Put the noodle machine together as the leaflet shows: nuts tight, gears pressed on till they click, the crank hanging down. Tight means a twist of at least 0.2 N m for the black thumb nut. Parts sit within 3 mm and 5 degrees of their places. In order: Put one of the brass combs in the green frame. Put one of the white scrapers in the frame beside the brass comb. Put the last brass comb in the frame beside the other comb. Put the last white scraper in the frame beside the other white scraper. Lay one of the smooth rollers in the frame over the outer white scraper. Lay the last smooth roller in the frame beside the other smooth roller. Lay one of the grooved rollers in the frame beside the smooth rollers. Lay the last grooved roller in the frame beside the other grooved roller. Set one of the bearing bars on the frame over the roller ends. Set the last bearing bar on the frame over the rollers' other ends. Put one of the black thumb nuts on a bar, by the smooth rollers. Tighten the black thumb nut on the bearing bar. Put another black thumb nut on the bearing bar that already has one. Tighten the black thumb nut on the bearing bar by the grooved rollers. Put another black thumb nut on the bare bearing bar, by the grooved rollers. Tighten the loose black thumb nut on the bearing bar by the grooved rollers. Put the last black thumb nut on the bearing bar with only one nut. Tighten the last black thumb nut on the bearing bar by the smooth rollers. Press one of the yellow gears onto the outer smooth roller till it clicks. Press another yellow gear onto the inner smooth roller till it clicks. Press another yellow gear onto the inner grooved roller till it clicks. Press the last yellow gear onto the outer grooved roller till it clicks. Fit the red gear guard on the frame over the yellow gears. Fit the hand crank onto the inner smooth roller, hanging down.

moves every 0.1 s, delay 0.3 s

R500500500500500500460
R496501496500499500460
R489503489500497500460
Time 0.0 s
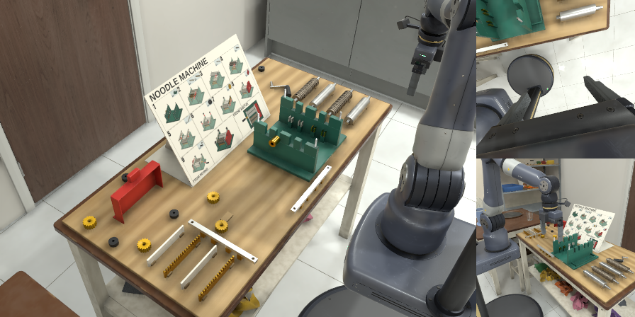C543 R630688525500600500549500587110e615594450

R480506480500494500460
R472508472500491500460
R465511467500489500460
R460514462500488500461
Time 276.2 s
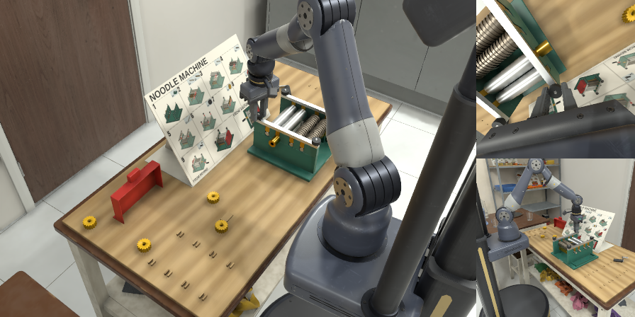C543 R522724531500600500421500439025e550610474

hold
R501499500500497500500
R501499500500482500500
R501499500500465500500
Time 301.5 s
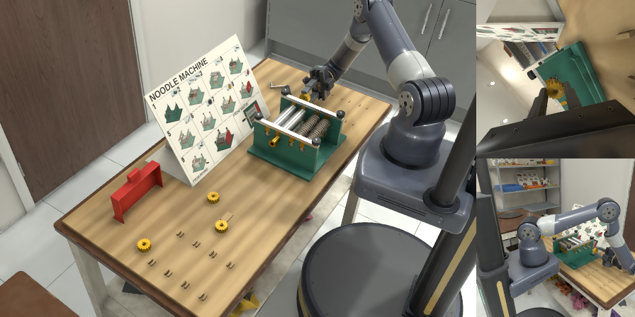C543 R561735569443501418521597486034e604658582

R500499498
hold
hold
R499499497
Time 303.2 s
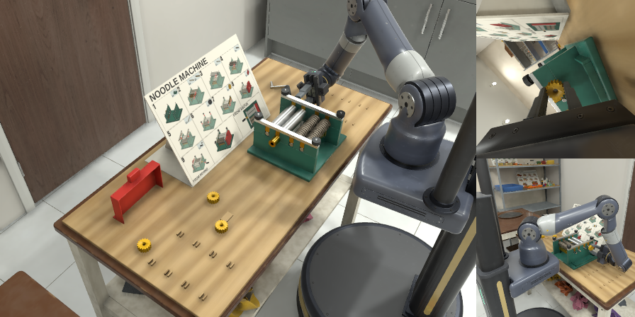C543 R556735563443500418521597485034e600656581

R499500497
R498500496
hold
hold
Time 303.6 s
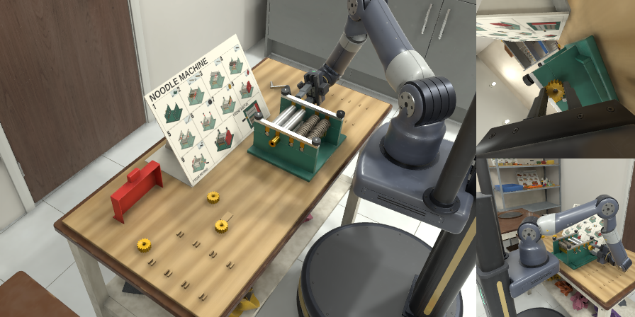C543 R556734563442500418521597485034e600656581

hold
hold
R500500498
R499500497
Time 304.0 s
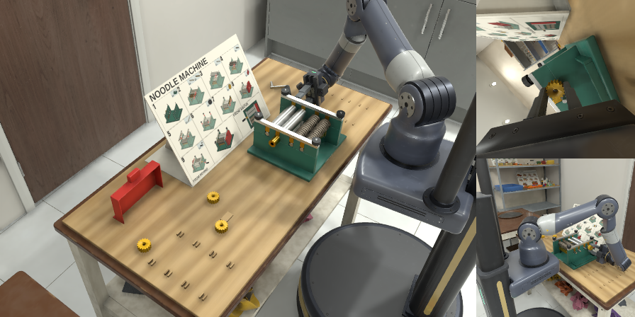C543 R556735562442500418521597485034e600656580

R498499496
R497499496
R497499495
R498500494
R499500496
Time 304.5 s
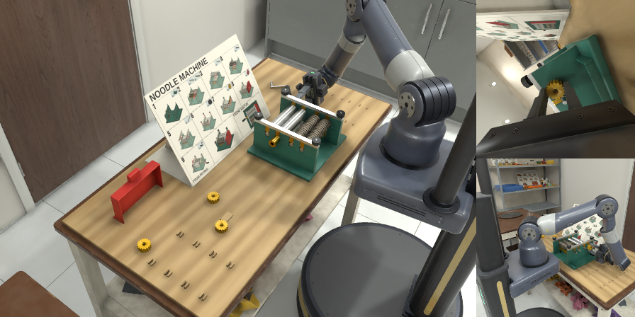C543 R555735561443500418521597485034e599656580

R498499496
hold
hold
R500499498
R502499500
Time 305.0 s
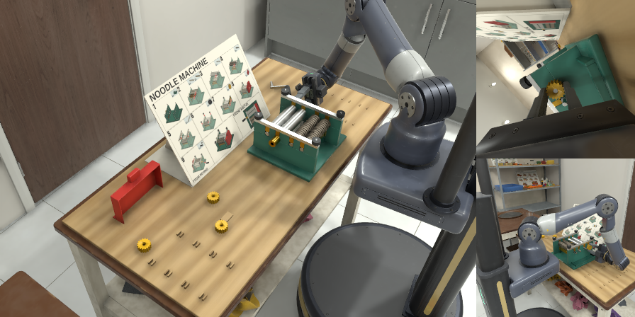C543 R555735560442500418521597485034e598655580

R502498501
R503498502
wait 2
R501499500
R500499499500500501514
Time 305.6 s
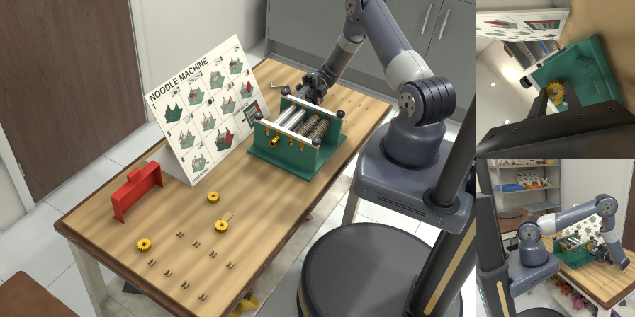C543 R555735560442500418521597485034e599655580

R500499499500500500510
hold
hold
R502500500
R506499506
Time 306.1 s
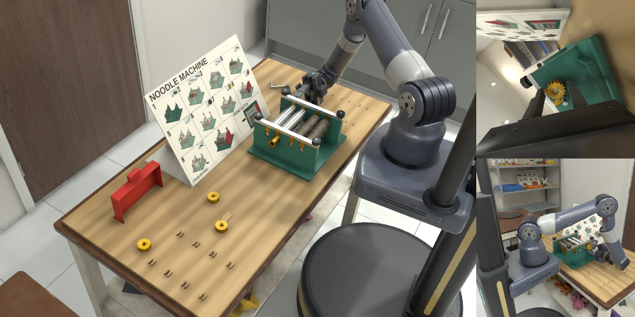C543 R555734560442500418521597485044e599655580

R509498513
R510493514501500501500
R508485510503500501500
R504473504506501501500
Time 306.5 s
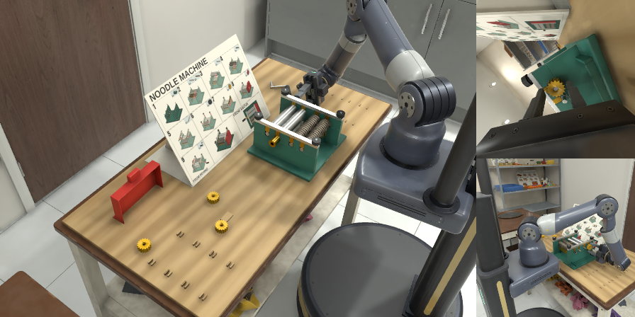C543 R557734563442500418521597485044e601656581

R500462499508501501508
R497453495510500501500
R492451490512500501500
R485461480514500502500
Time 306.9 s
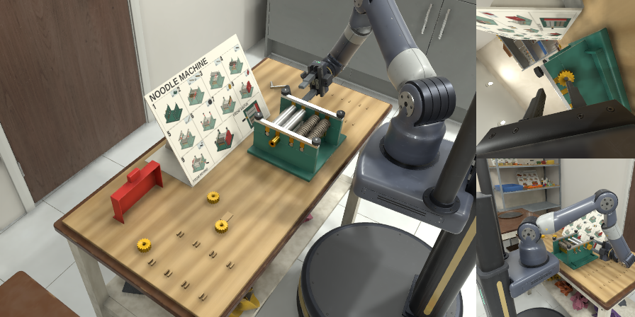C543 R559723566441506419520598493044e604644577

R477474470516500502500
R470489461516500502500
R467498454515499502500
R466504453514499501500
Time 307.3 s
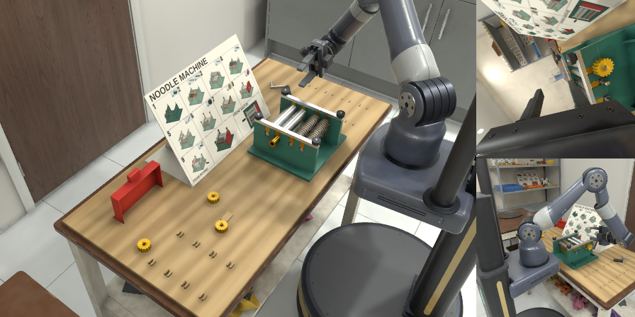C543 R552707558441522422518597513052e603622562

R465507454514499501500
R465508453515498501500
R465508452515498501500
R466507452514498501500
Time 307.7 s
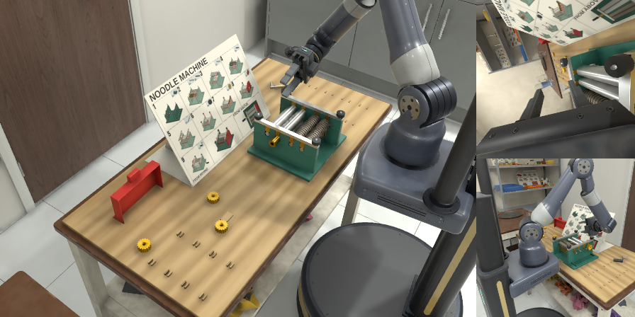C543 R537708538442537428516592535052e594612546

R466506454514498501500
R465506454515497501500
R463507453515497501500
R464507454514497500500
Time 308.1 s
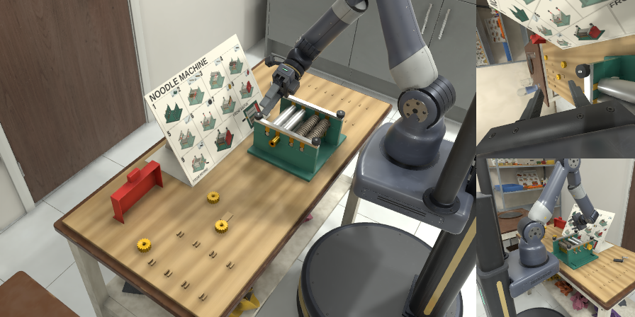C543 R519712515444554437513581557052e587607530

R465506454514497500500
R466505454514496500500
R466505453514496500500
R465506454514496500500
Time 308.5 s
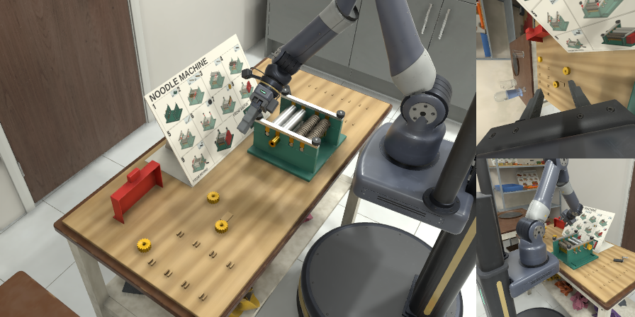C543 R505714497447565446510568572052e580606514

R465506454514495499500
R465505452514495499500
R465504452514495499500
R465505453513495499500
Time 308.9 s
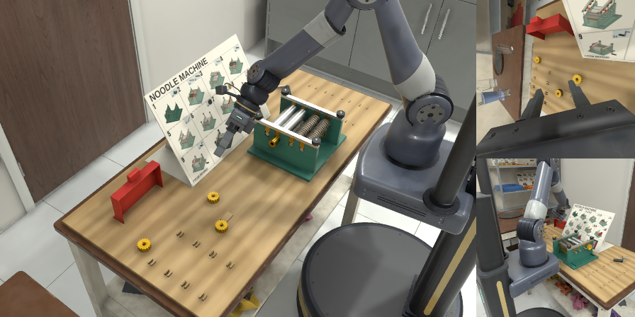C543 R490717477452576457505551586052e574608500

R464506454513495499500
R464508455514495498500
R465511457514495498500
R468518462513495498500
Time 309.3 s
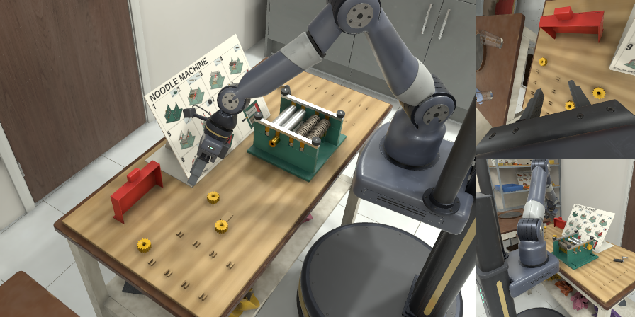C543 R472720454457586472498530595052e565617486

R470525467512494498500
R474531478511495498500
R478533487509496498500
R484530494507497498500
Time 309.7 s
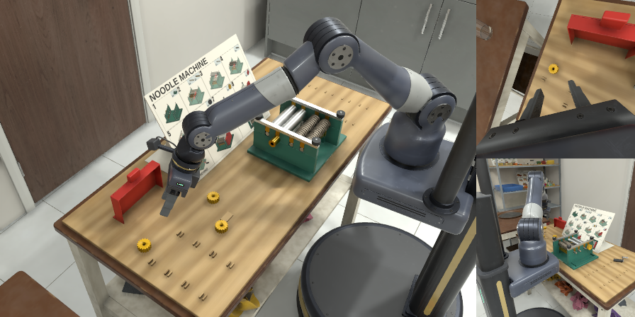C543 R459728439462591485492513599052e553636472

R489526497505497499500
R493518499503498500500
R496511500502499500500
R499504500
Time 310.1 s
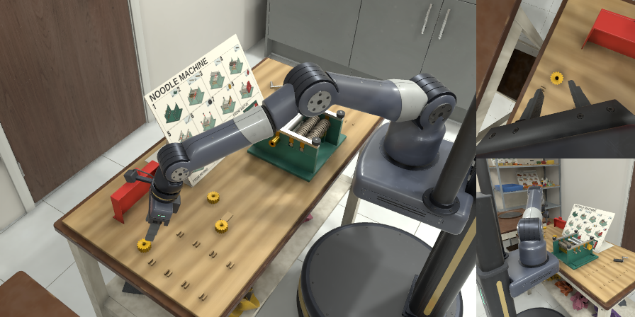C543 R451741435466594494487502599052e545656467

hold
hold
hold
hold
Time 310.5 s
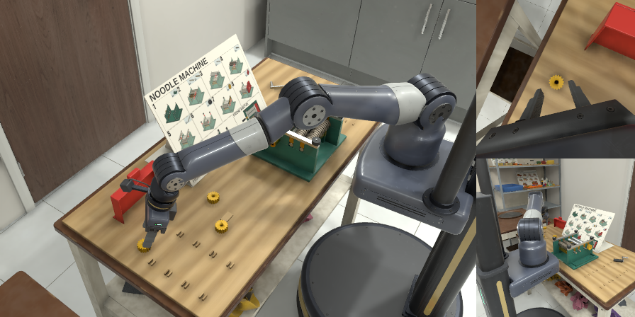C543 R450744435466594495486500599052e544661466

R501499501
R501498502
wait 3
R499506501
R497513501
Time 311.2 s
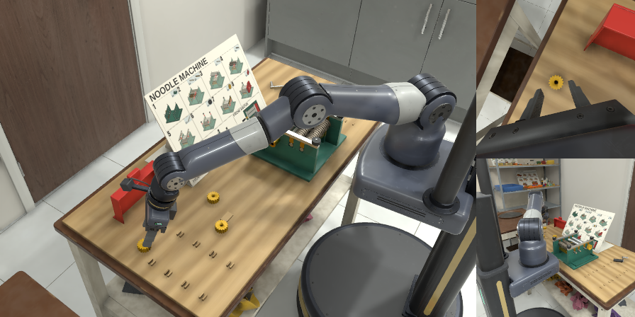C543 R450744435466594495486500599052e544661466

R495519500
R494518499
R496516500
R498510501
hold
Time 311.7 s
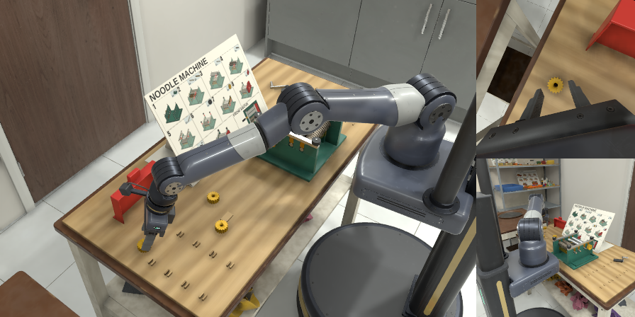C543 R448751435466594495486500599052e543670466

R501500500
hold
R501499500500499500460
R501499501500499500460
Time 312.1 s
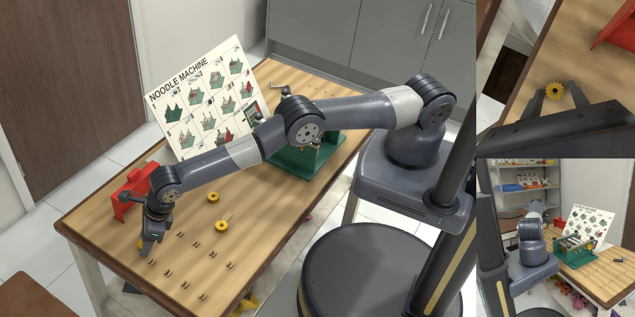C543 R446755435466594495486500599052e542674466

R501499501500500500460
R501498500500500500460
hold
hold
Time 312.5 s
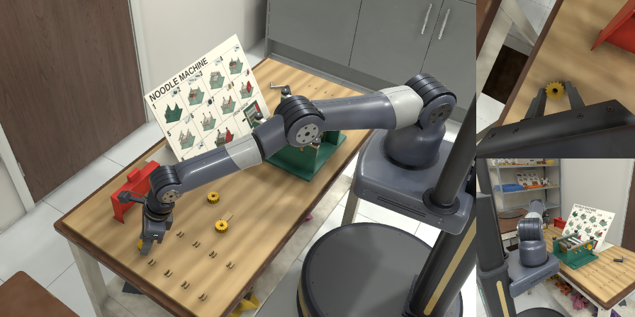C543 R446755435466594495485500599034e542674466

R502498501
R501493501
R501487500
R501486500
R502488501
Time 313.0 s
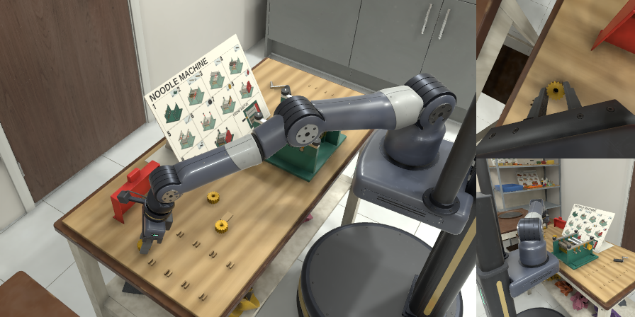C543 R447754435467594495485500599033e542673466

R501492501
hold
hold
hold
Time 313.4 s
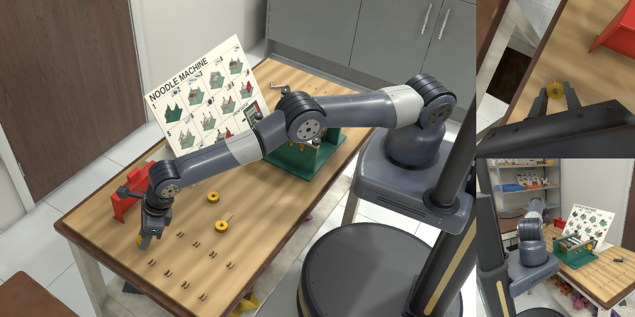C543 R446749435466594495485500599033e543670466

hold
R503493501
R504487503499501501500
R507485507498502501500
R511486511497503501500
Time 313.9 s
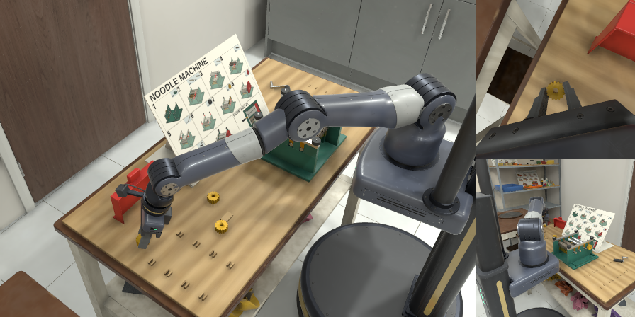C543 R447748435467594495485500599033e543669466

R516486516496504502500
R521486521495506503500
R526487527493507503500
R530487531491508503500
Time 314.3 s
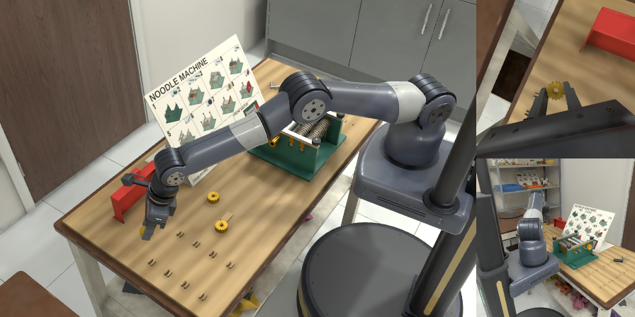C543 R451743440464593492489504599033e545654469

R534487536490509503500
R537487540489510504500
R540487542488510504500
R540486542488509503500
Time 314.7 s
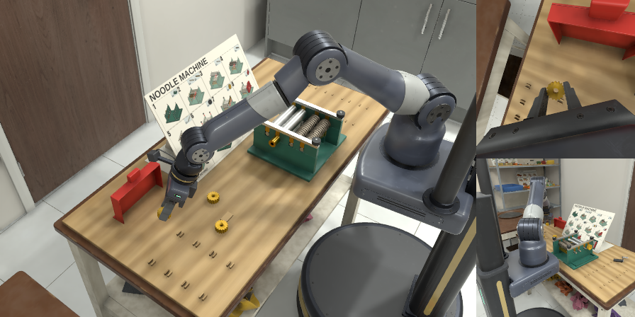C543 R463737453457589485501516599033e553633478

R536488539489508502500
R532490535490508502500
R530490532491507502500
R530489532490507502500
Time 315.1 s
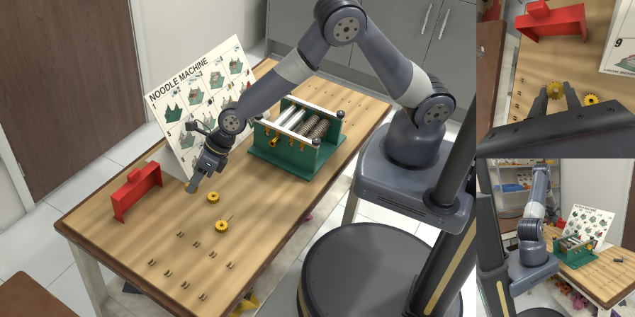C543 R479731470450583477513534593033e563618490

R533489535488508502500
R538488540487508502500
R539487542487508502500
R538486543486508502500
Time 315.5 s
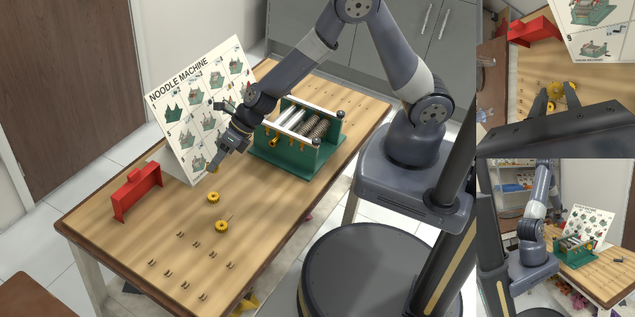C543 R493727485444578470522549585033e571610500

R538485543486508502500
R539485543485508502500
R540485542485508501500
R541485543485507500500
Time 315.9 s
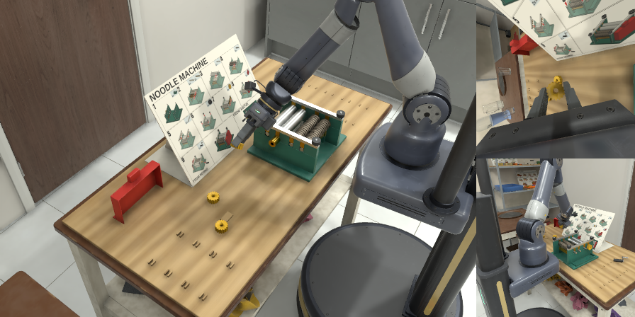C543 R510721503437568463530565569033e582605513

R542485542485506500500
R542485542484506500500
R541486542485506500500
R540487543485505500500
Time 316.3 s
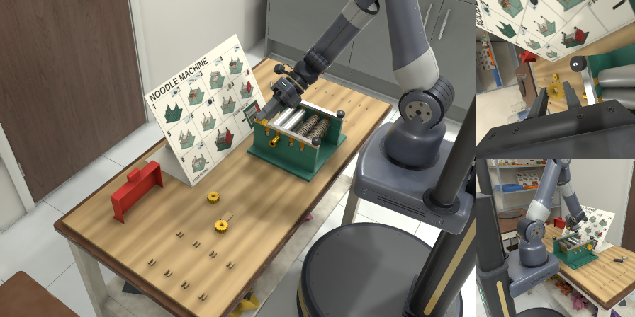C543 R528714522432558456535580549033e593603527

R541487543484505500500
R541487544484504499500
R540488543483504499500
R537493540483504499500
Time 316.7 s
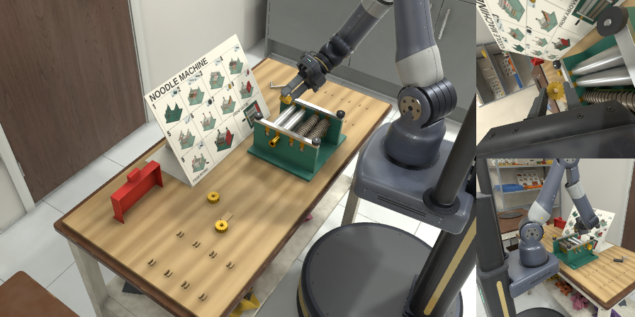C543 R546708540427546450538589526033e605604539

R531507533483503499500
R525522526483503498500
R516535517484502498500
R508542507486502499500
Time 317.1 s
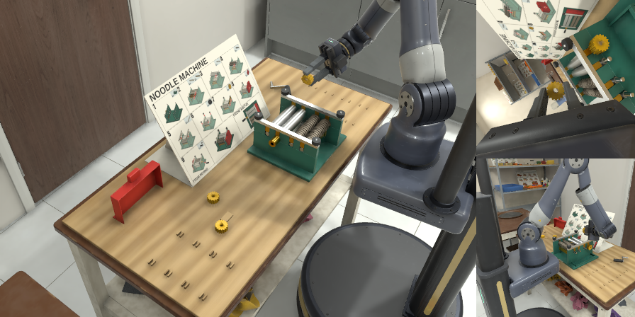C543 R562706557423533445539592501033e615611553

R502543501489501499500
R500538499491501499500
R500531499493501498500
R500524500495501499500
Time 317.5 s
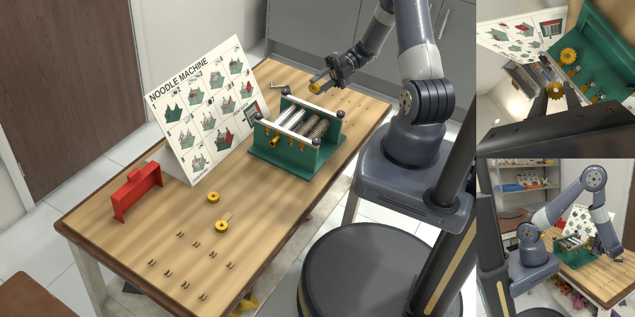C543 R567722561422521441540590480033e616629571

R500516500497500499500
R500510500498500499500
R500505499
hold
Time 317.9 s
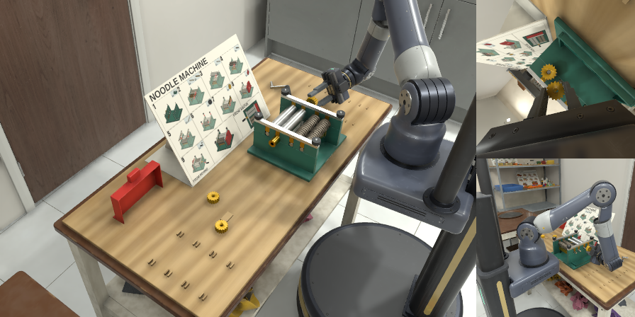C543 R566733562422517440541587472033e615641578

hold
hold
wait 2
R500500499
hold
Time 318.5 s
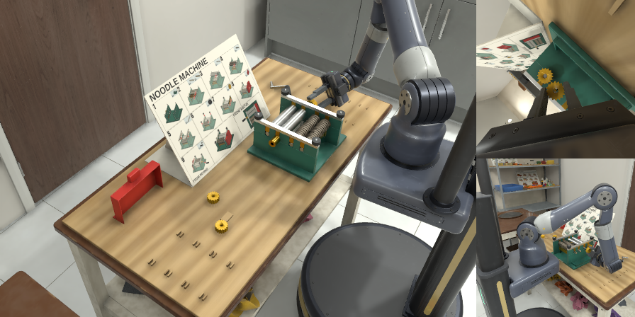C543 R566735561422517440541587471033e615642578

R500500499
R500500499
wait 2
R498500498500500501500
R496501496
R495501495
R495500495500499500500
R497499495
R499499495
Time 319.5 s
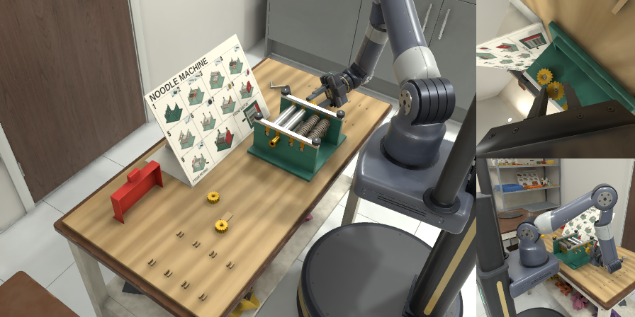C543 R565735560422517440540587471033e614643579

R499500496
R499501498
R499501499
R498500500
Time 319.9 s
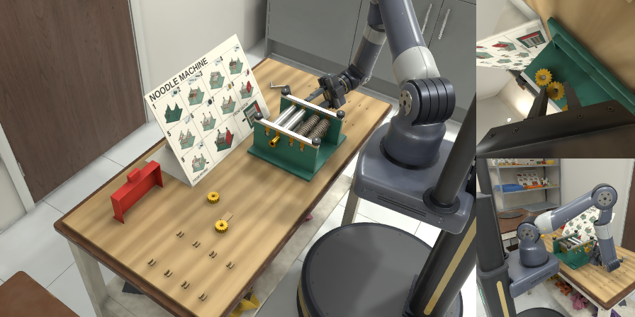C543 R564735558422517440541587472033e612642578

hold
R499499499
hold
R499500498
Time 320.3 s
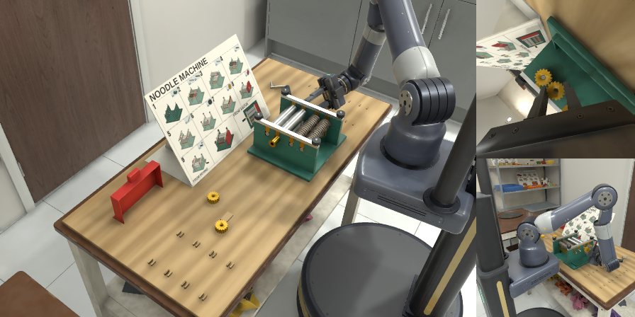C543 R563735559422516439540587472033e612643578

R500501498
R500501497
hold
hold
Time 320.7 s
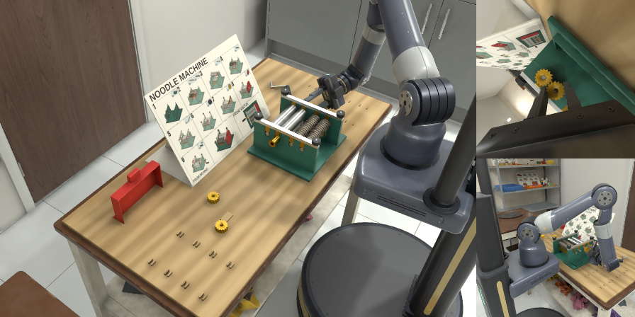C543 R563735558422516439541587472033e612643578

R498500497
R497500495
R497500494
R497501495
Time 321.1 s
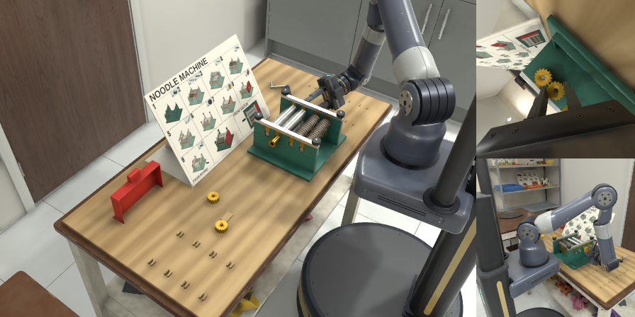C543 R563735558422516440540587471033e612643578

R497501495
R497501495
R497501495
R497501495
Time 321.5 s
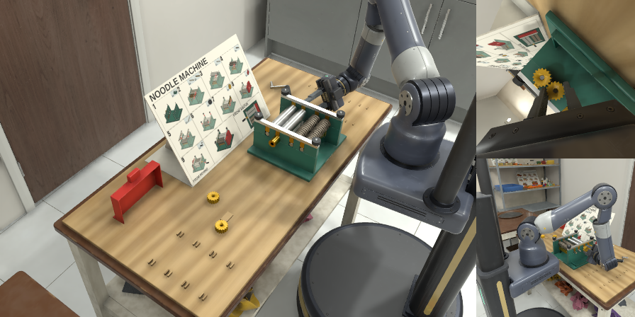C543 R562735556422516439540587471033e610642578

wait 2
R499501498
R500501501
R501501502
R501501502
